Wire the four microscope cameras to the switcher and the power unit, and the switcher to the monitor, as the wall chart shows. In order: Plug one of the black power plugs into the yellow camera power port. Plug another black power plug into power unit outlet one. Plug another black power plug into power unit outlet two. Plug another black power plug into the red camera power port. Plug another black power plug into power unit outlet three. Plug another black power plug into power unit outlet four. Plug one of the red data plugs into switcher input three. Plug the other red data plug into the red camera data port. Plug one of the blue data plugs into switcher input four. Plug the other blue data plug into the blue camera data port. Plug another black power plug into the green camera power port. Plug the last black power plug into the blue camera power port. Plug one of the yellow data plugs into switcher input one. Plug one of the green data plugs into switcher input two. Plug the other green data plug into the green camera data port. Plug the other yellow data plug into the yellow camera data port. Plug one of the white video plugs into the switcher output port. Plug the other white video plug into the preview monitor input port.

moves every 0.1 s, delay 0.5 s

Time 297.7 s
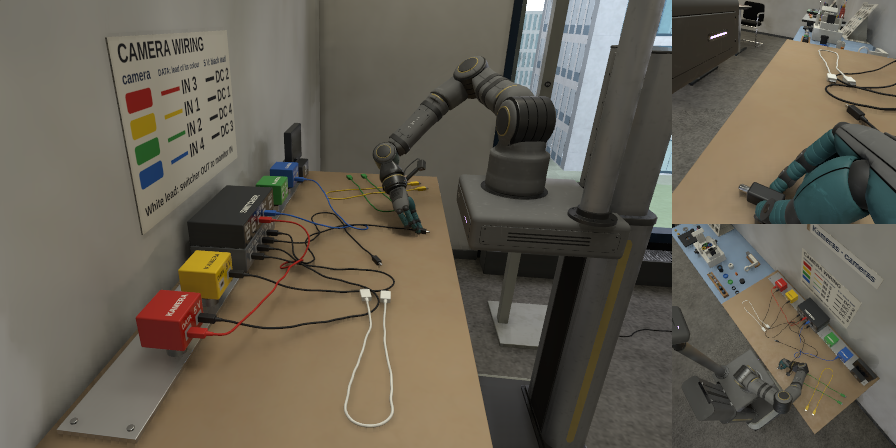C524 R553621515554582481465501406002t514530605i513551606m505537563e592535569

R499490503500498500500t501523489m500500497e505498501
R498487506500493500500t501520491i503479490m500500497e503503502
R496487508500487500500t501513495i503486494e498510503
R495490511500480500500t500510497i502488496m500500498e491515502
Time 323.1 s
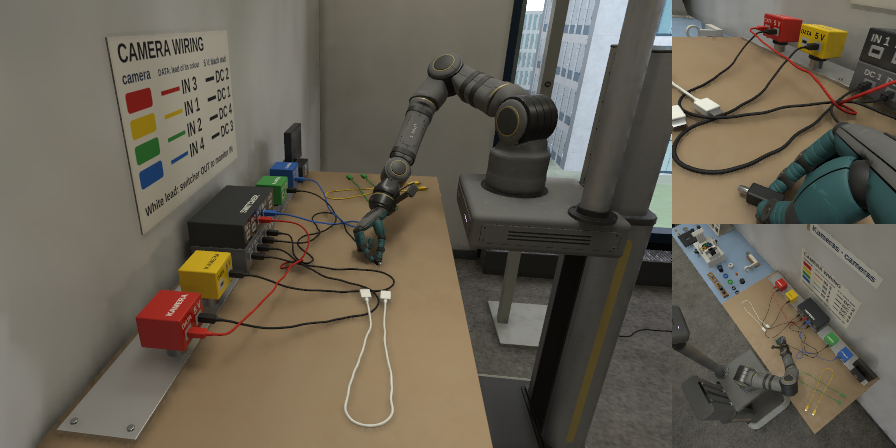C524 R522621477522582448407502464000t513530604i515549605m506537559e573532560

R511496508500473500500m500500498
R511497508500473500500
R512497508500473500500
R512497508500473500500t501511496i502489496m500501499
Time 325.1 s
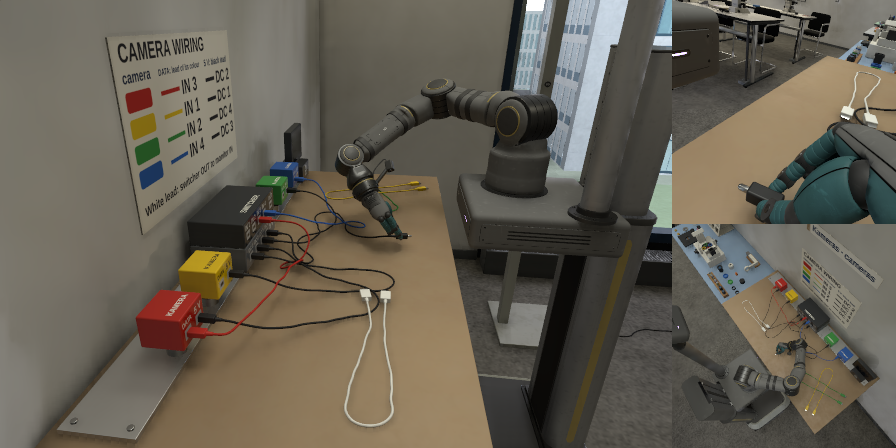C524 R538615495556583502501502400001t514530605i514549606m506538553e569548561

R504499525501473500500t501513495i502486495
R504499525500473500500t501511497i502488496
R504498525500473500500t501513496i502486495
R504498525500473499500t501512496i502487495
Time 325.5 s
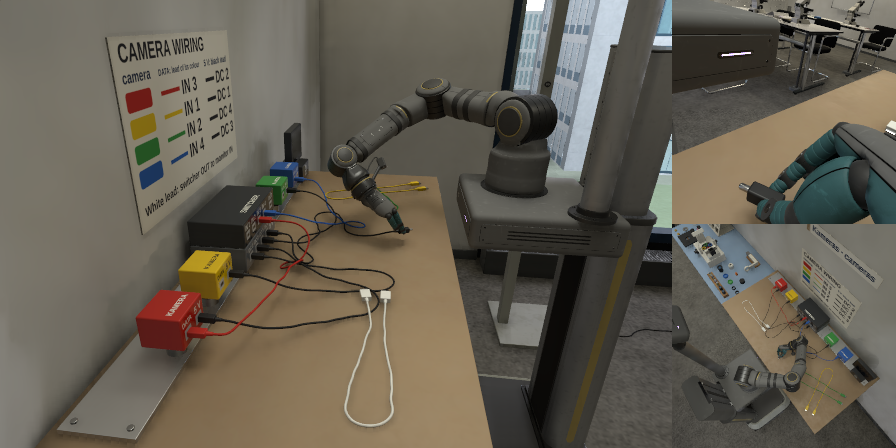C524 R541615503553583520533501406001t514530604i513549605m506538553e564547557

R503499525500473500500t501511496i502489496
R502499522500477500500
R501499515500484500500e497491496
hold
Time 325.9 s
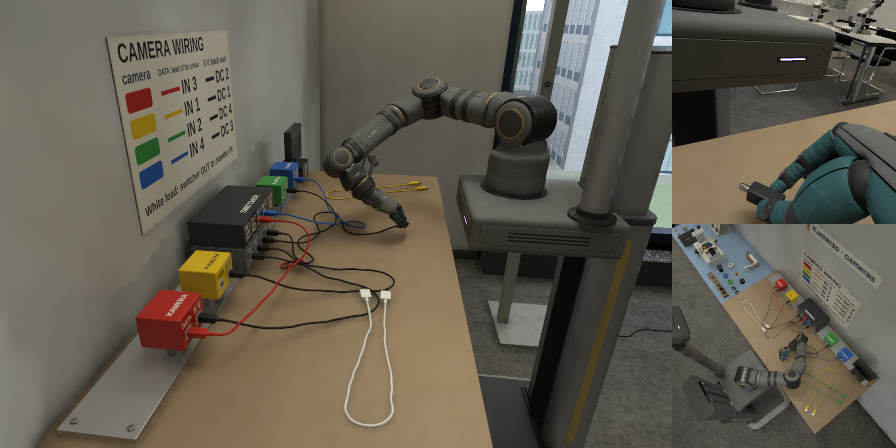C524 R542615511545583534558502419001t514530604i513549606m506538553e562547555

hold
hold
hold
R499500508501492500500e497490495
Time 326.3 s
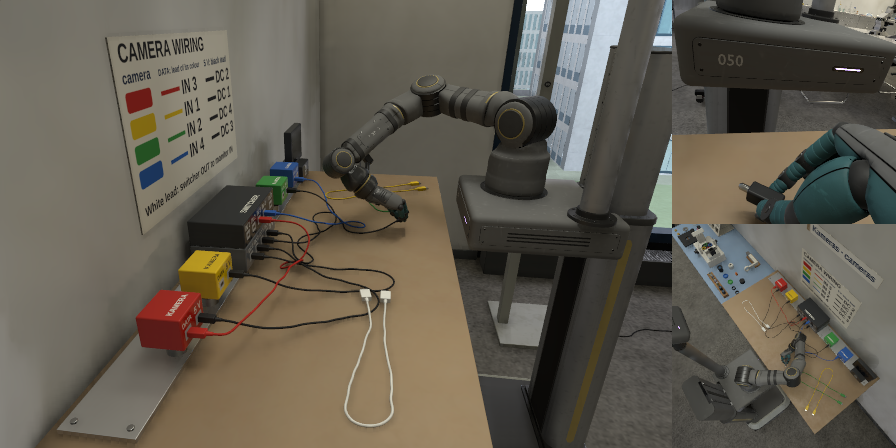C524 R543615519534583544578501437001t514530604i513549606m506538553e561544554

R497499517501484500500e495484492
R496499526500477500500e493476488
R495498529500474500500e495476489
R494498531500474500500e497477490
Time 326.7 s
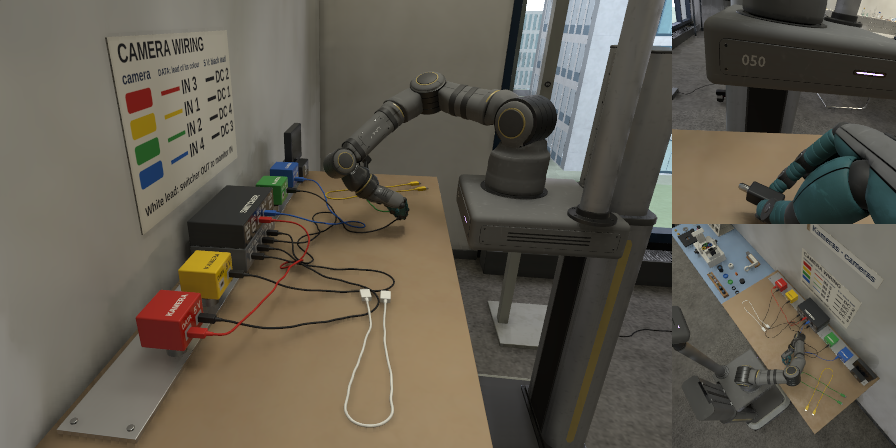C524 R543614520532583546581501441001t514530604i513549606m506538553e560543553

R494498531500473500500t500512496i502487495e499476489
R494497532500473500500t500511496i502489496e501478491
R494497532500473499500t500512496i502487496
R493496532500473499500t501511496i502489496
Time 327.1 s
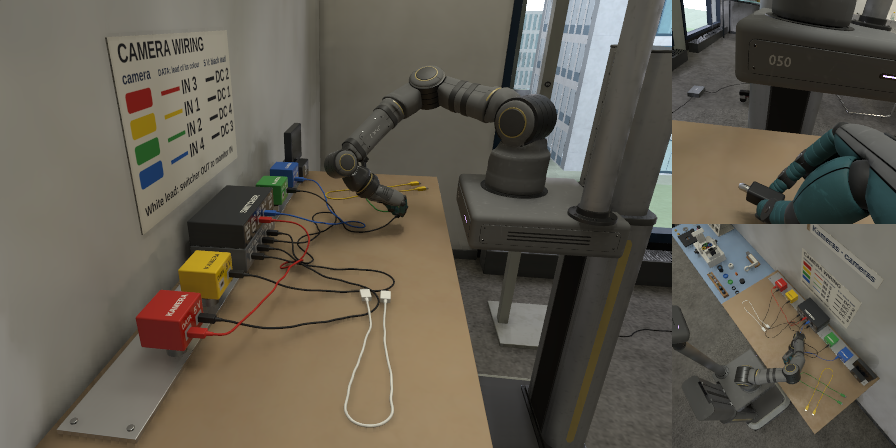C524 R542614527523582552590501457001t514530604i513549606m506538553e559538551

R492497532500473500500
R489496532500473500500t501512496i502487495
R486496532501473500500t501511497i502489496
R482495533501473500500
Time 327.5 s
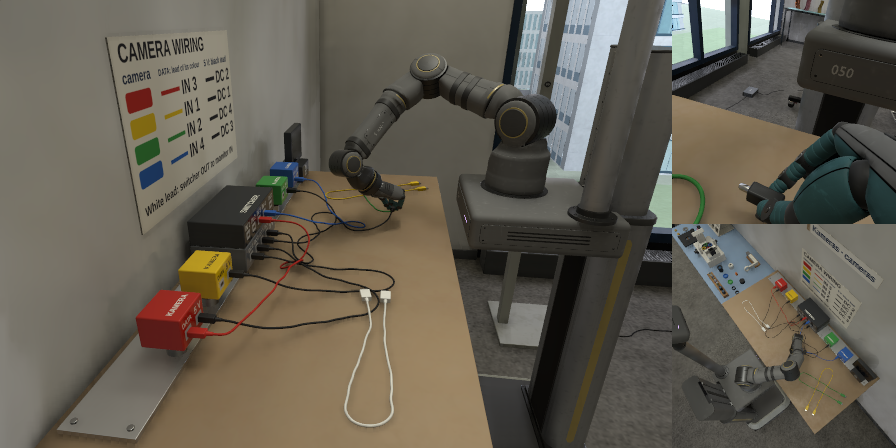C524 R540614536510583556598501481001t514530604i513549605m506538553e559532548

R480495532501473500500
R479495533500472500500t501514495i502486495e512488505
R479496533500472500500t501516494i502484494
R479496533500473500500t501518492i503482492
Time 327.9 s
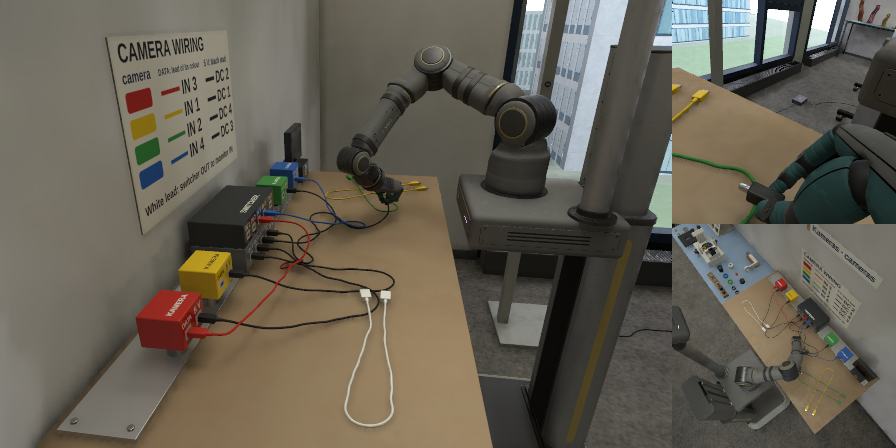C524 R536613547492583556599501513001t514530604i513549605m506538553e561526548

R478495532500473500500t502520492i504480491
R477494530500473500500t502522490i505477489
R476494528500473500500t502523490
R474494525500472500500
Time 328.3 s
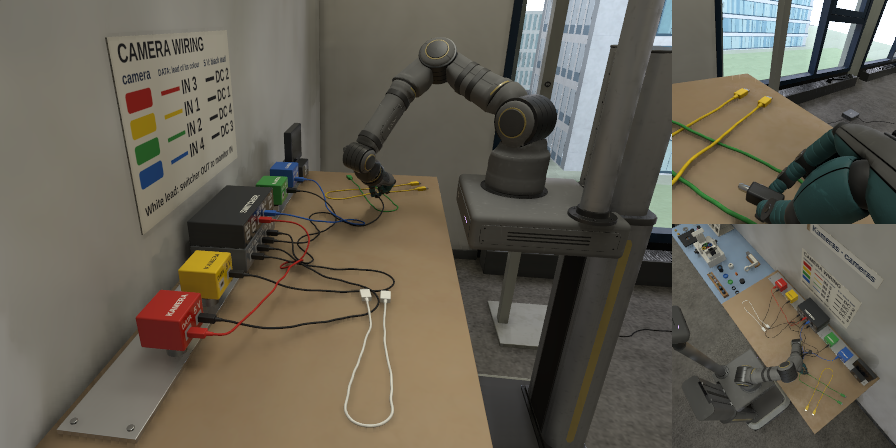C524 R529612557476582551591501541001t514530605i513549606m506538553e565523549

R472494523500472500500
R470494521500472500500e514493505
R470493521500473500500
R469494520500473501500
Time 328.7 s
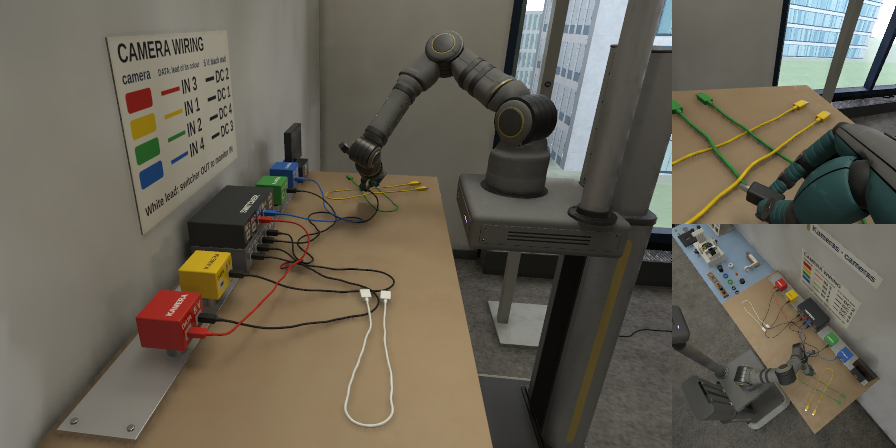C524 R522610567463583543576501565000t514531604i513549605m506538553e569519550

R470494520500473501500
R472494518500475501500
R476494516500478500500
R481495513500483500500
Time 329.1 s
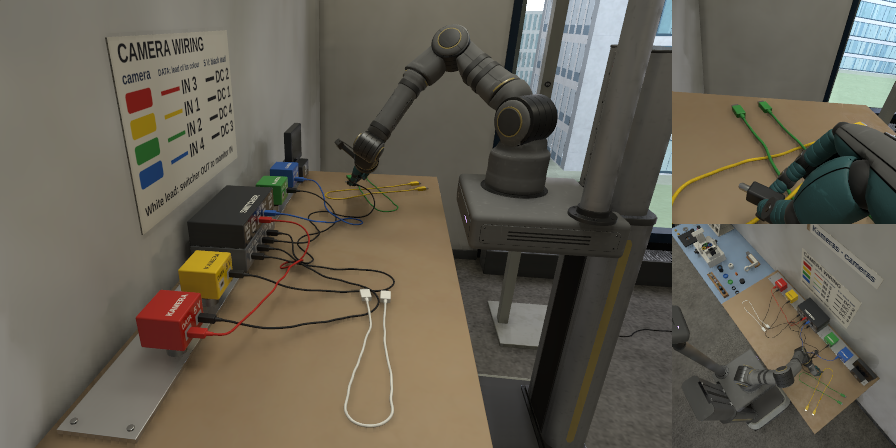C524 R512609573453583530555500584000t514531604i513549605m506538553e573516551

R486497510500487500500
Rt501520492i504480491
Rt500513495i502486495
R498499501t500510496i502489496
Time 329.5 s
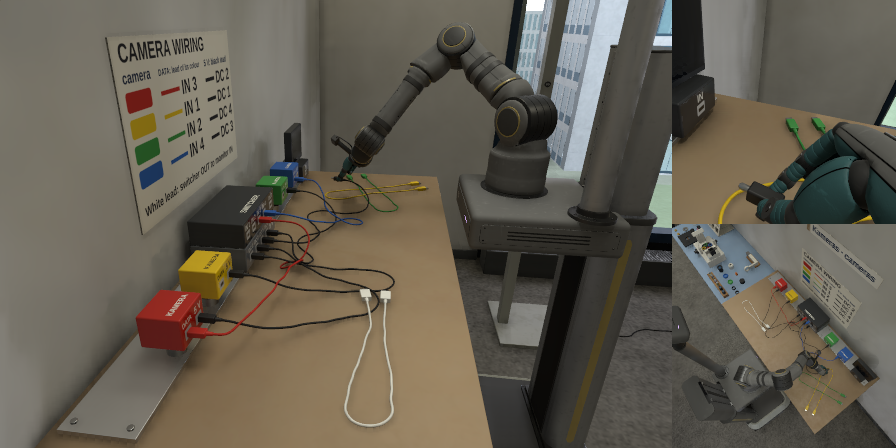C524 R503607579446583517530501595000t514531604i513549605m506538553e576515553

hold
hold
hold
R495500501500499500500
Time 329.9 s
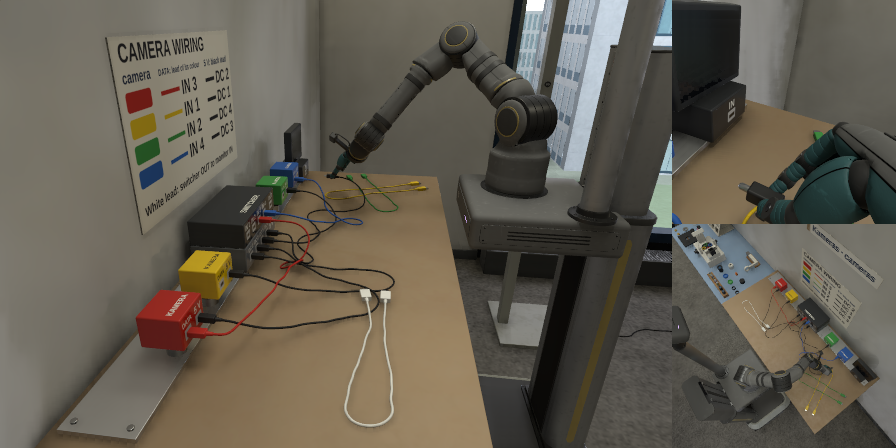C524 R500606581445583511520500598000t514530604i513549605m506538553e577515553

R490500502
R481501504501497499500
R475501506502497498500e487513502
R469501507503496497500e484516501
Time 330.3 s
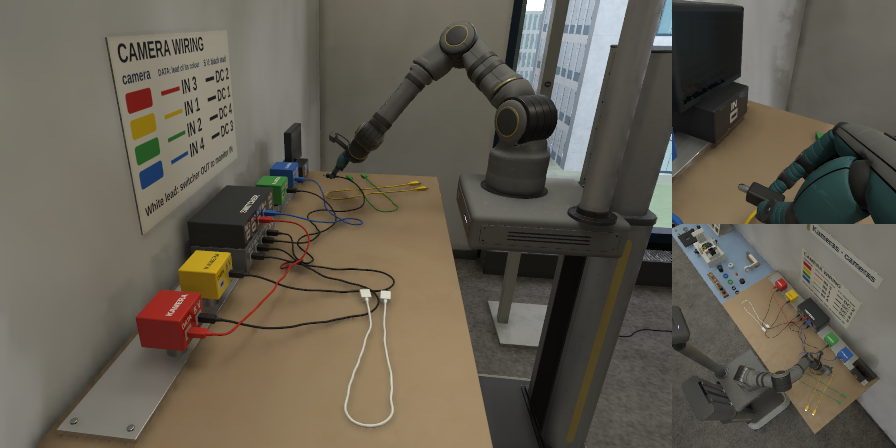C524 R499606581445583511519500598001t514530604i513549605m506538553e577515553

R468500508503496497500
R468500507503496498500
R472500505
R478501504
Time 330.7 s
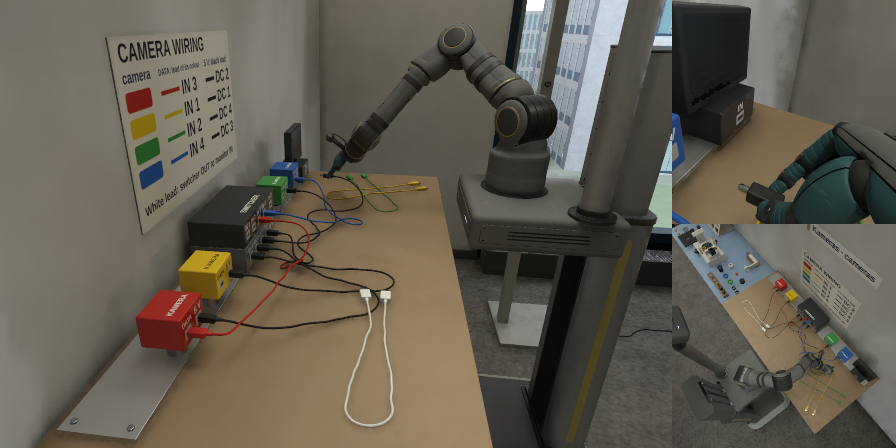C524 R495606582445583510517500598001t514530604i513549605m506538553e575517553

R483500502
hold
hold
hold
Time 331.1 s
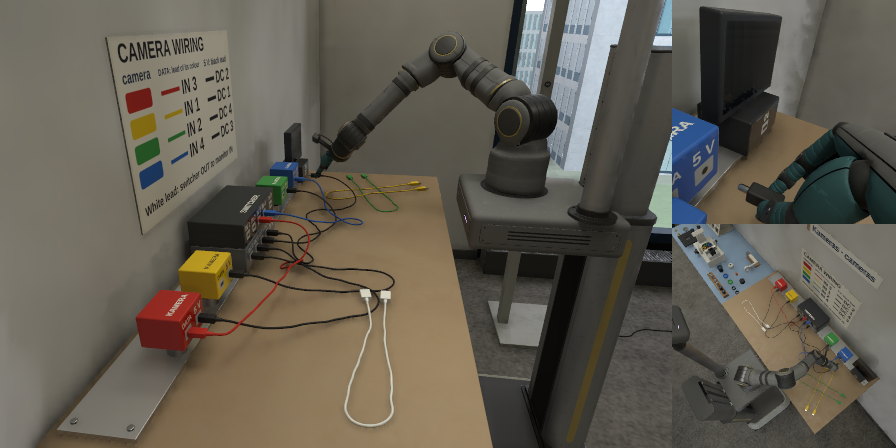C524 R485607584447584510514496599001t514530604i513549605m506538553e570521553

hold
R499500501501501500500
R498500501502501499500
R497501501502502499500
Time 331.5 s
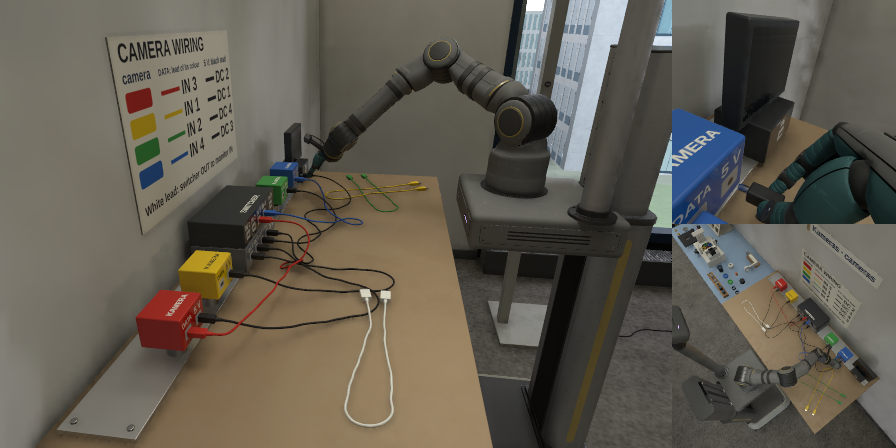C524 R481607585447584510513496599001t514530604i513549605m506538553e568524553

R497500501
R497500501
R497499501
R496500501
R496500501
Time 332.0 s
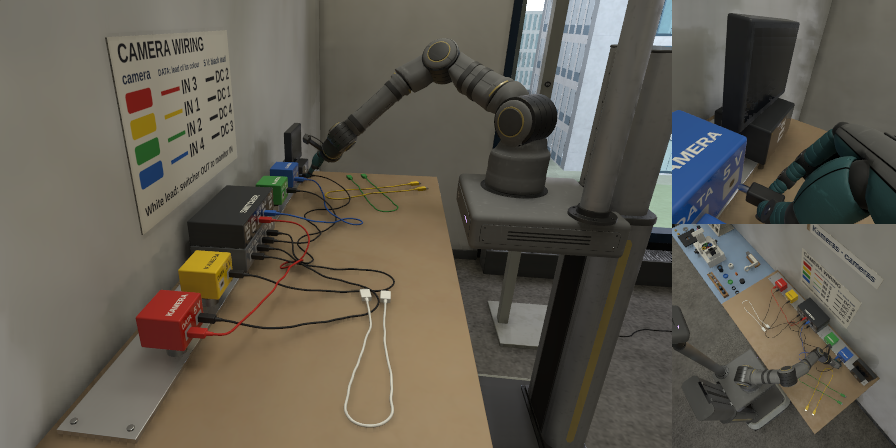C524 R481607585448584512514495599001t514530604i513549605m506538553e567524552

R495500501
R495500500
R495500499500501500500
R494501499t503513496i502488495
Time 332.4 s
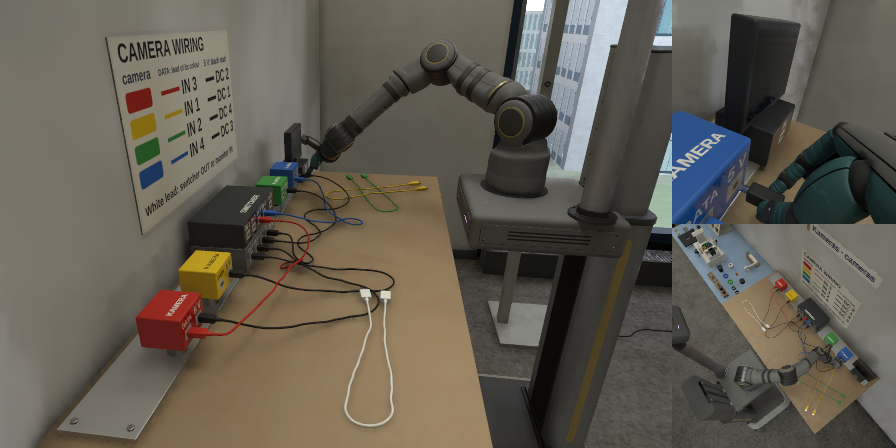C524 R480607585448584513515494599001t514530604i513549605m506538553e566525552

R494501499500502500500t503515495i502485494
R493501499500502500500t504517494i503483493
R493501499500502500500t504519493i504481492
R492501499500502500500t504521491i504479490
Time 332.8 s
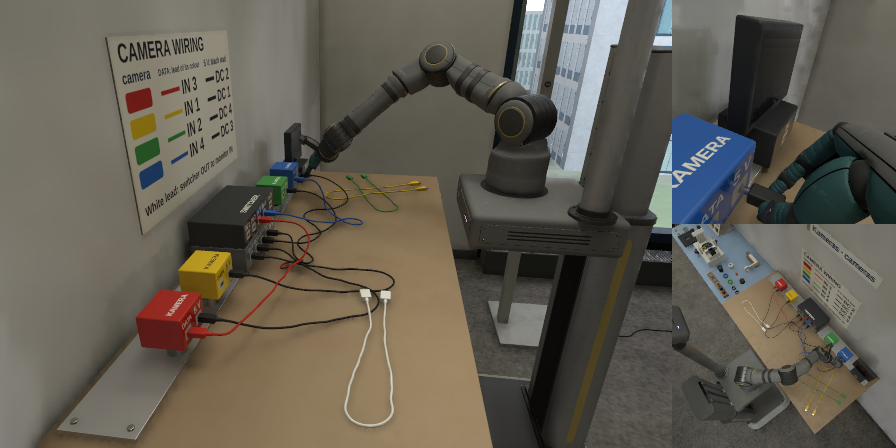C524 R479607586448584513515494599001t512530604i513549605m506538553e565526552

R491501499t505523490i505477489
R490501499
R490501499i505476489
R490501500t508522491
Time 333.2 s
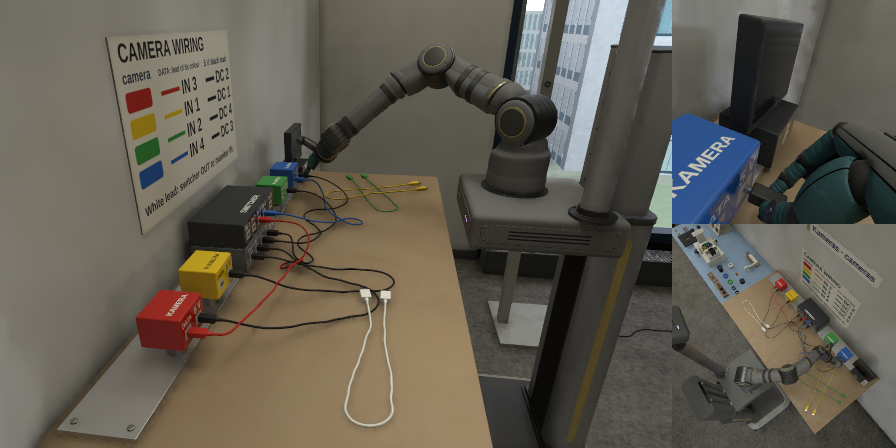C524 R478607585449585514517494598000t512531604i513549605m506538553e564527551

R490501500
hold
hold
hold
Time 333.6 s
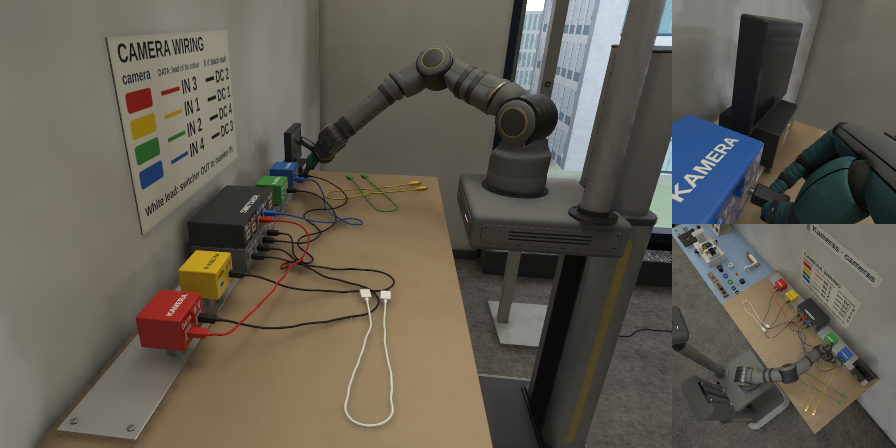C524 R477607585449585515519494598000t510531604i513549605m506538553e563528550

R493501499
Rt511522490
hold
hold
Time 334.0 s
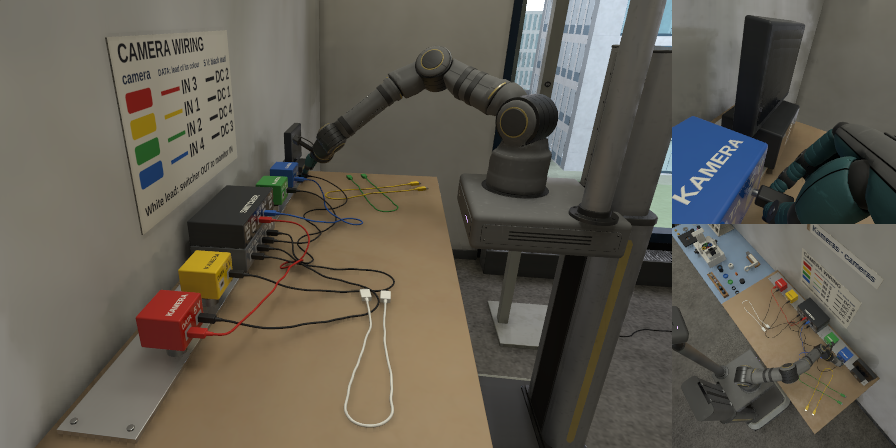C524 R476607586449585515519494598000t509532604i513550606m506538553e562529550

R493500499t511526487i506472485
Rt511527486i506471484
R493499500
Ri507471484
Rt511527486
R495500500
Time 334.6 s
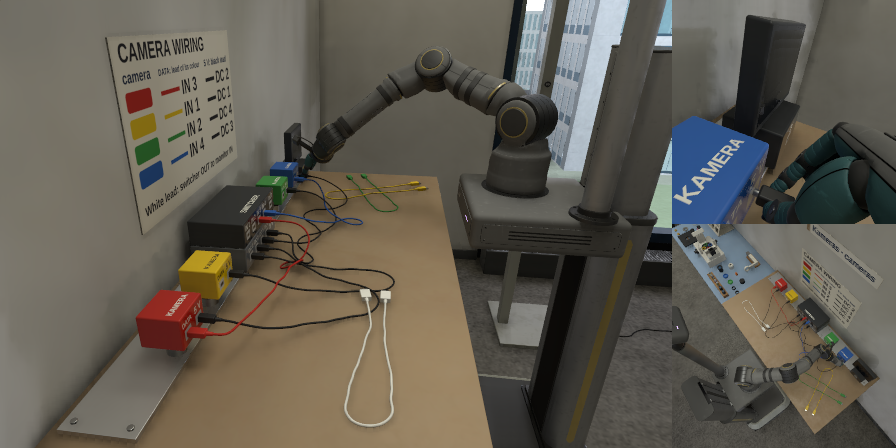C524 R476607585449585515519494598000t510532603i513550606m506538553e562529550

hold
hold
R496500500500498501500
R498500501500496501500
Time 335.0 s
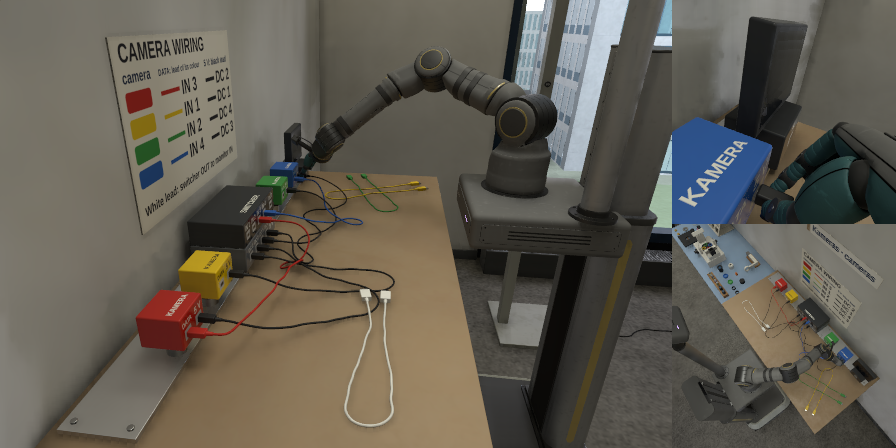C524 R476607585449585515519494598000t511532604i513550605m506538553e562529550

R499500501500494501500
R500500501500493500500
R500500502500493500500
R501499502500493500500
R501499502500494500500
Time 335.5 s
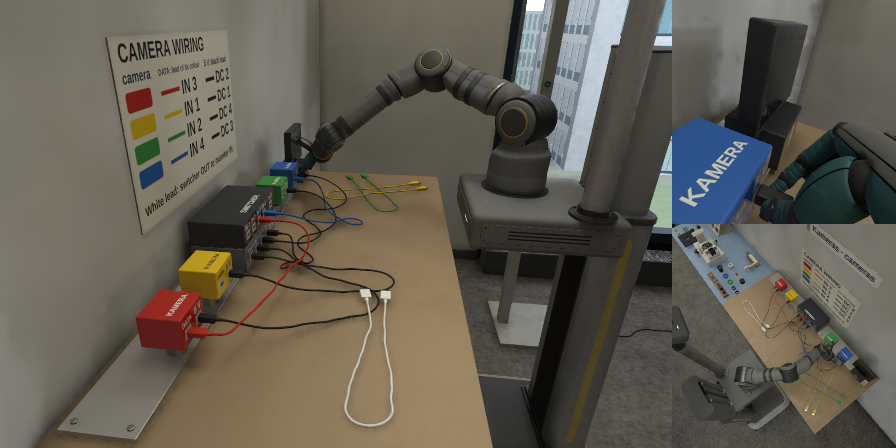C524 R476607585449585515518494598000t512532604i513549605m506538553e562528550

R501499502500495500500
hold
hold
hold
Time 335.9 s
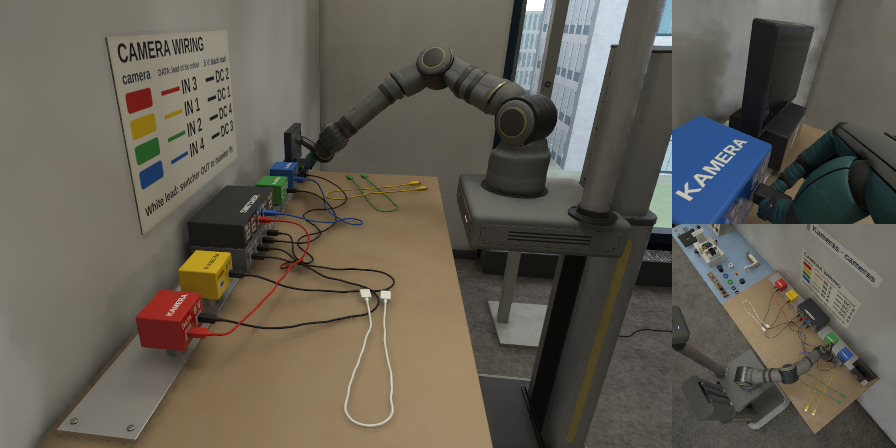C524 R476607586448585512512494599000t514531604i513549605m506538553e564527551

hold
Rt503515494i503485494
Rt499500500i500500501
Rt500499500i500501500
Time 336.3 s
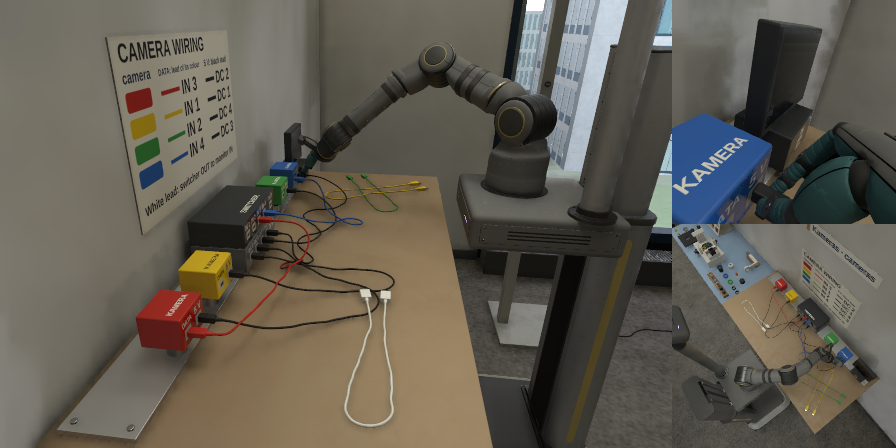C524 R476607586448585509506494600000t515531604i513549605m506538553e565526552

Rt501499500i499501500
Rt501499499i499502499
Rt501499499i500503499
Rt500493500i500507500m500499504
Rt498493500i499505500
Rt498495500i500504500m500499507
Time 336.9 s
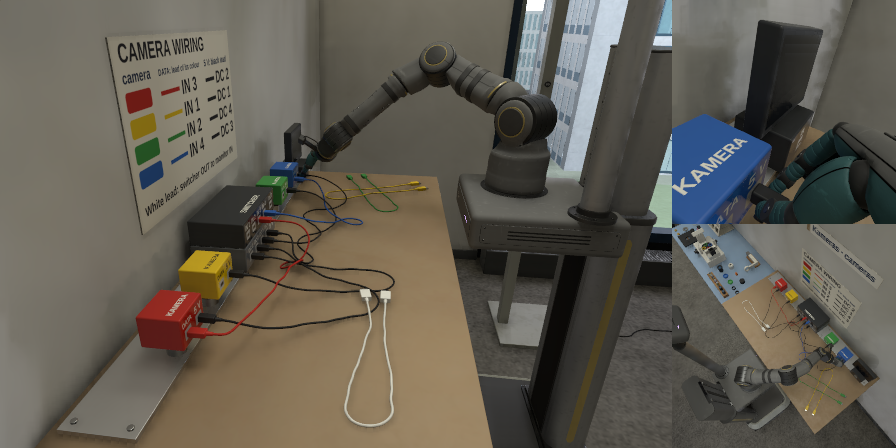C524 R476607586448585509506494600003t514528605i514550606m506538553e565526552

Rt498499500i500501500
Rm500500504
hold
Rm500500502
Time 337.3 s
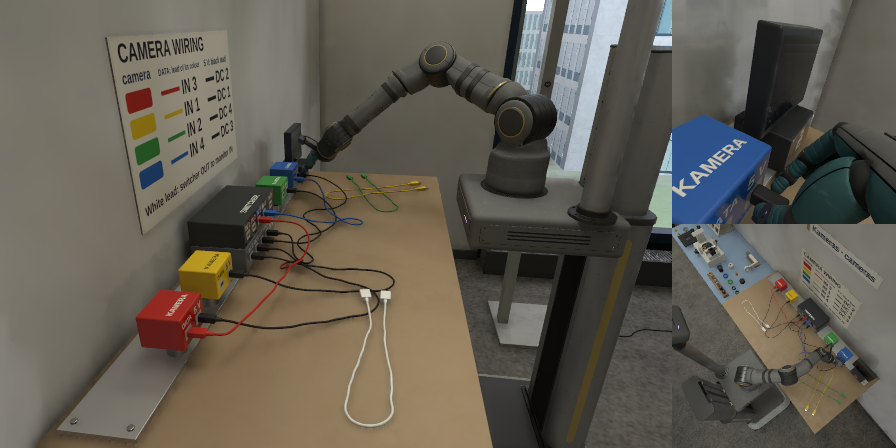C524 R476607586447585509506494600009t515524604i513555605m506537555e565526552

hold
hold
R506494499t500498500i500503500
R512488499500501500500e511488503
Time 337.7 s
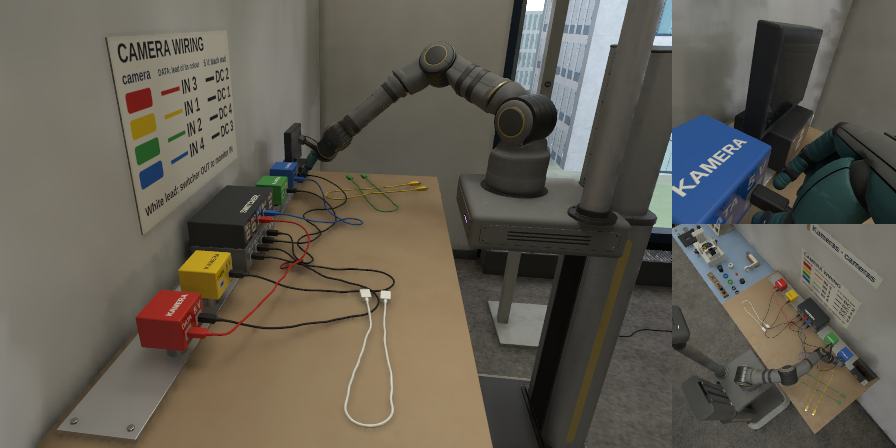C524 R476607586447585509506494600013t513521604i513557605m506536562e565526552

R520483500500505501500t500498500
R526482502499510501500
R528486504499516502500
R528490506498521502500
R527494508498525502500
R527496510498526502500
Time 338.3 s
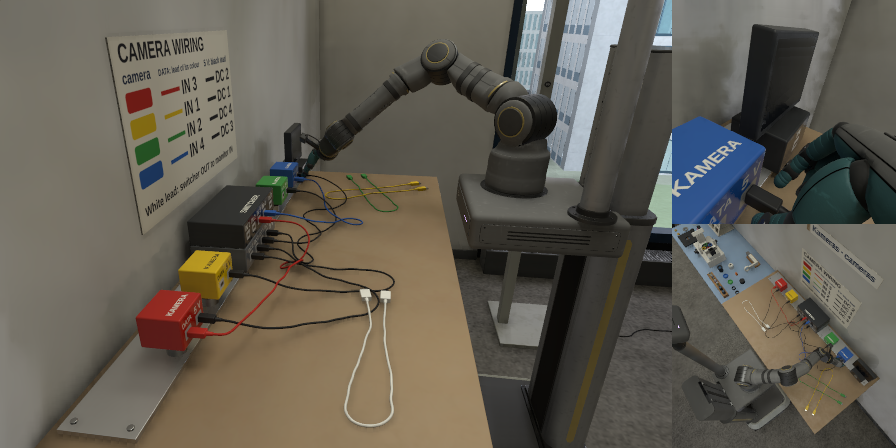C524 R479604586447585509507494600016t513520604i513560605m506536562e568523553

R526496509498527502500
R526496510498527502500
R526496509498527502500
R526496509498527502500
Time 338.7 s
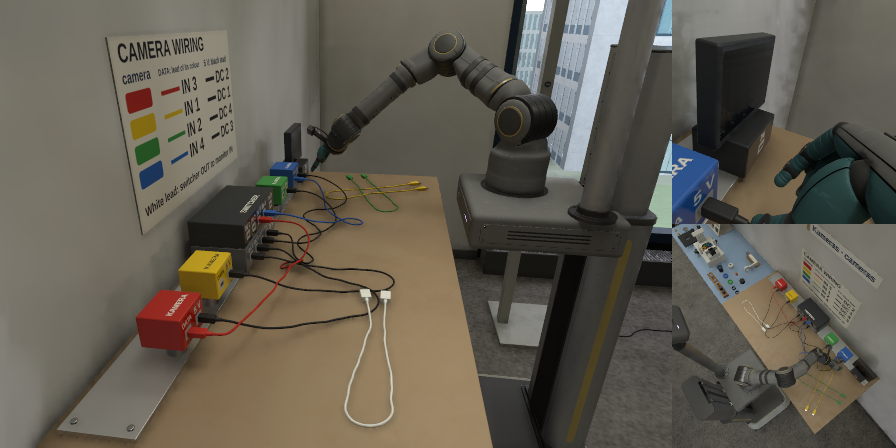C524 R488601588448583518526496596016t513519604i513560605m506536562e570519552

R527497509498527502500e500505502
R527499508499527502500e499507503
R528501507499527501500
R529503506500527500500
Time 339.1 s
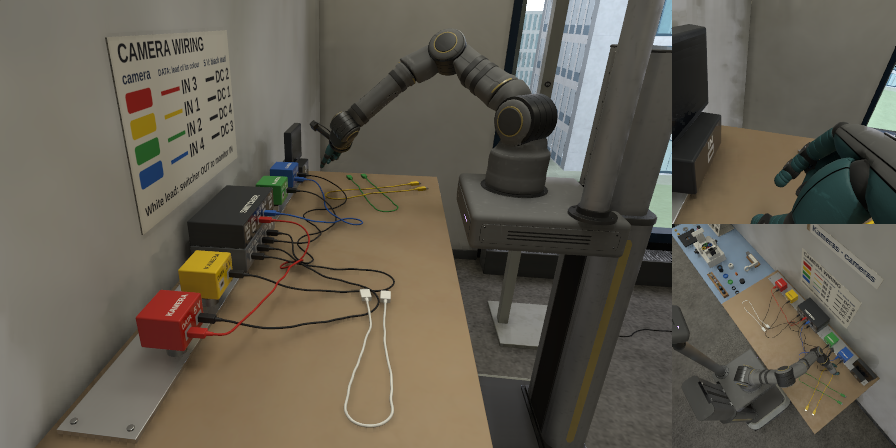C524 R496600591453583530552499585016t513519604i513560605m506536562e570519551

R530504505500527500500
R530505504500527500500
R530504504500527500500
R530504504499527499500
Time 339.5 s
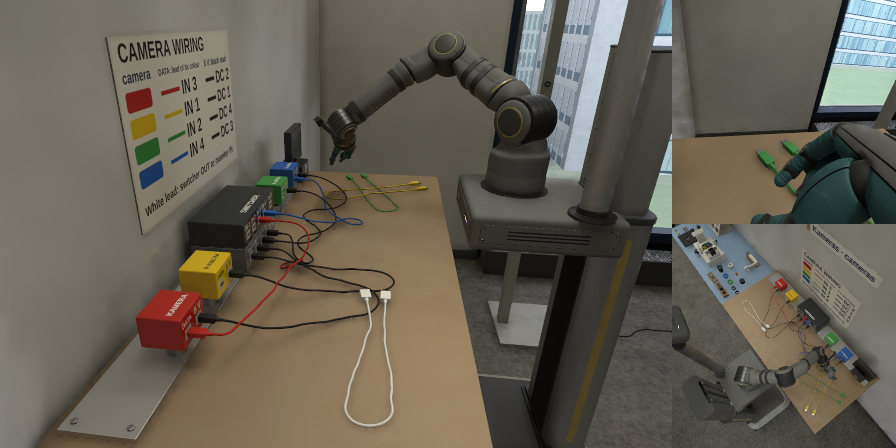C524 R505599594461582541574502567016t513519604i513560605m506536562e570520552

R530504504499527499500
R530504505500527499500
R530504505500527500500
R530505505500527500500
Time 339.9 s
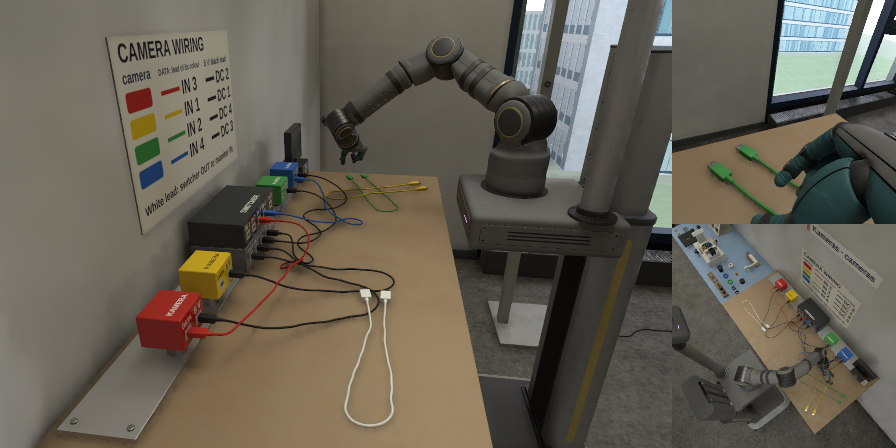C524 R515600595473582550590502544016t513519604i513560605m506536562e569522553

R530505506500527500500
R529505506500527500500
R529506505500527499500
R528506503500527499500
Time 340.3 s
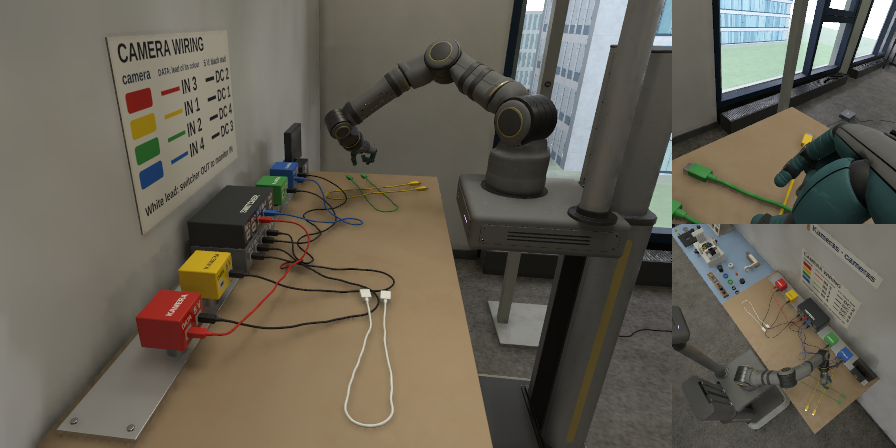C524 R523601596487583555598502520016t513519604i513560605m506536562e569524554

R527508501500527499500e505515510
R526509499500527500500e506515510
R525510498500527500500e507515510
R525511497500526500500
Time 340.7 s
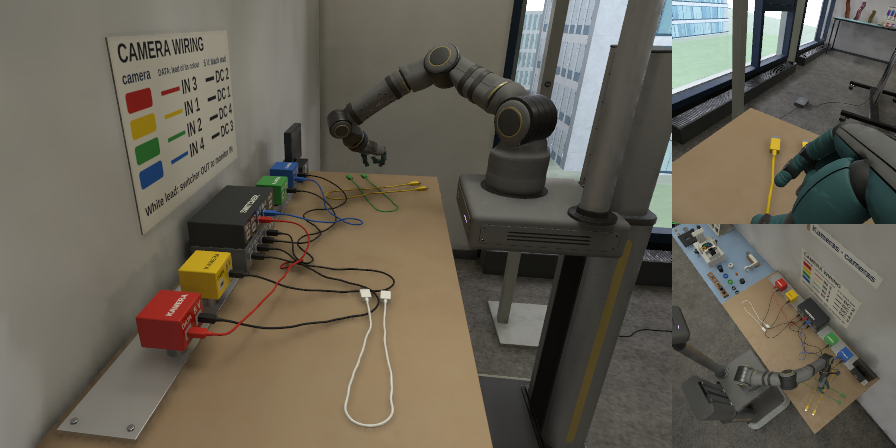C524 R534603598505583556599502488016t513519604i513560605m506536562e569528556

R524511497500527500500
R524511497499527500500
R524510497499527500500
R525510497499527500500
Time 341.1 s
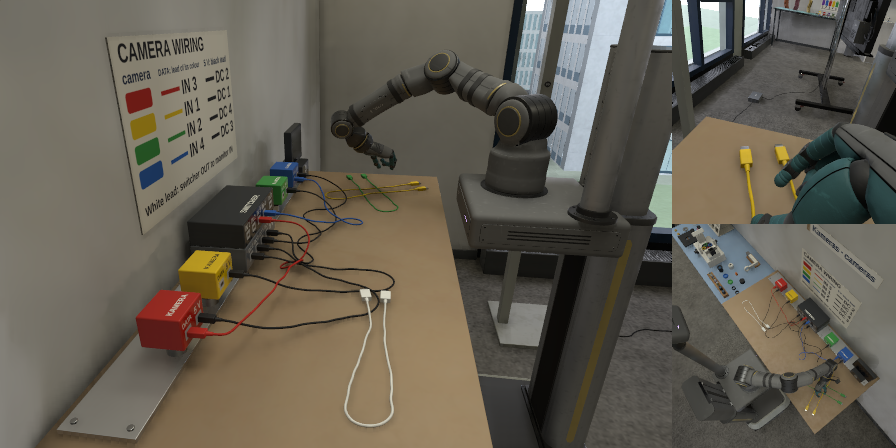C524 R543606597521583553592502461016t513519604i513560605m506536562e571532559

R525511497500527500500
R525511498500527500500
R525511498500527500500
R524510498500526500500
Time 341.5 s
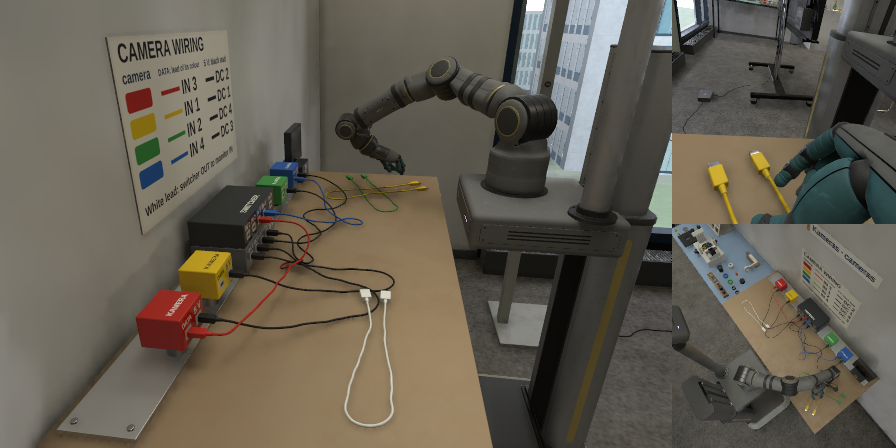C524 R551609596535583544577502437016t513519604i513560605m506536562e573536562

R523510498500524500500
R520509498500521500500
R516507499500517500500
R512505499500513500500
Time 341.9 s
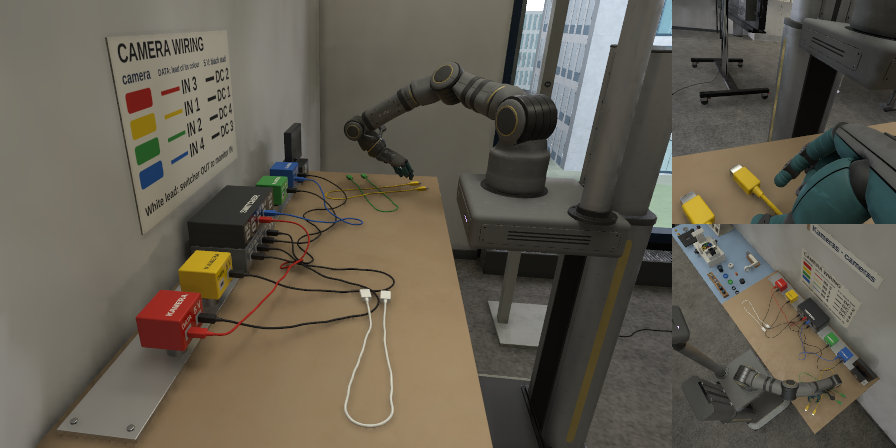C524 R558613594545583533556502417016t513519604i513560605m506536562e577539565

hold
hold
hold
hold
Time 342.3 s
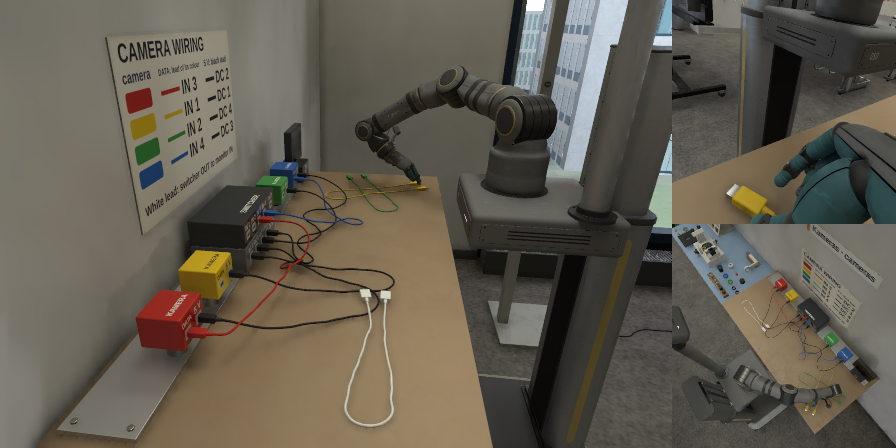C524 R565616593552583521535502406016t513519604i513560605m506536562e582542567

R502504501499501499500
R503508501
R504511501
R503511501
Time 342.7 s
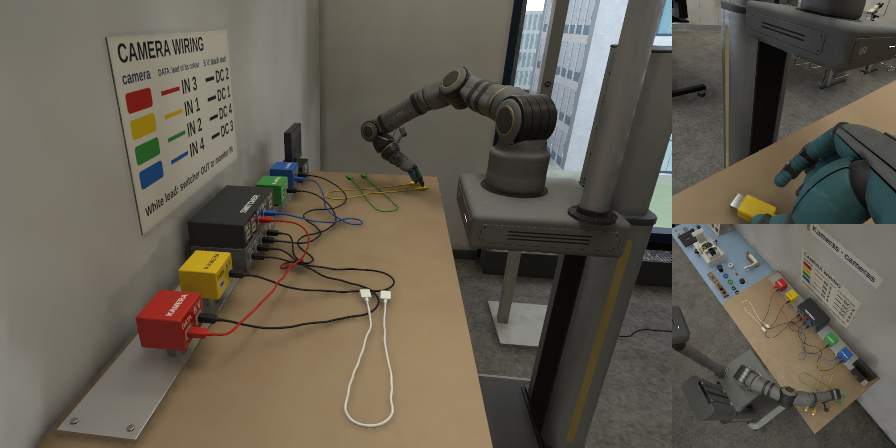C524 R567616593553583518529502404016t513519604i513560605m506536562e584542568

R502510500
R501508500
R500505500
hold
hold
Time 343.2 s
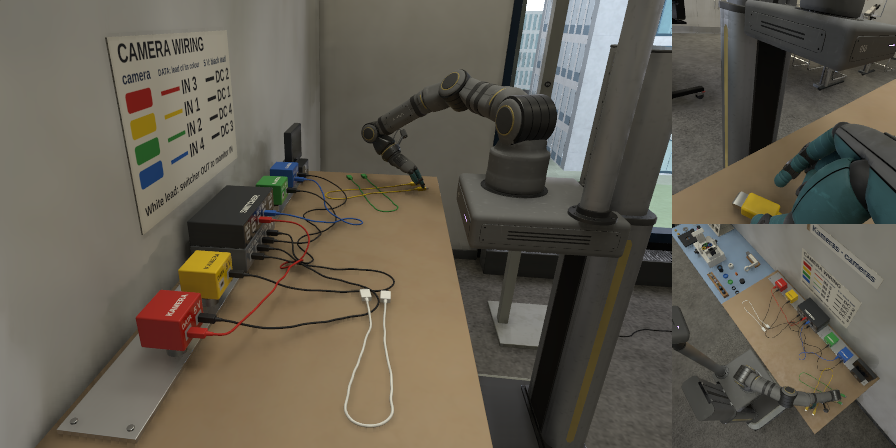C524 R568619593554582516528501404016t513519604i513560605m506536562e583545568

hold
Rt499505500i500495500
hold
Ri500495500
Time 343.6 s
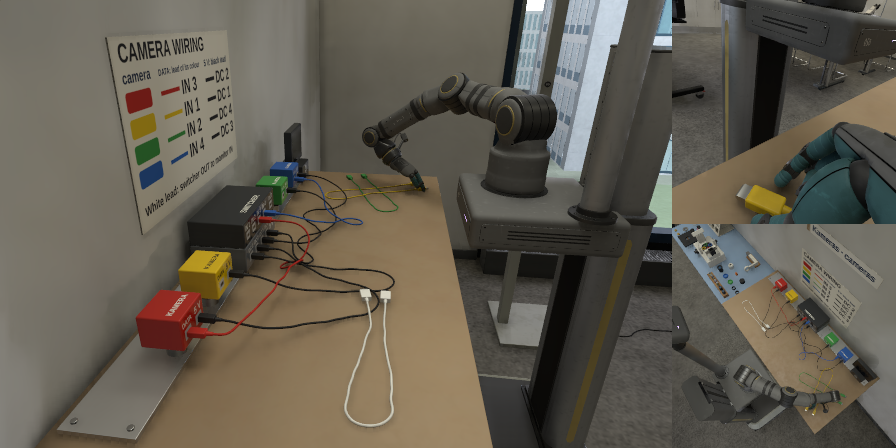C524 R568621593554582517528501404016t513520604i513560605m506536562e583546568

Rt499504500i500495500
Rt499504500i500495500
Rt499504500i500494500
Rt499505500i500494500
Rt499501499i500497499
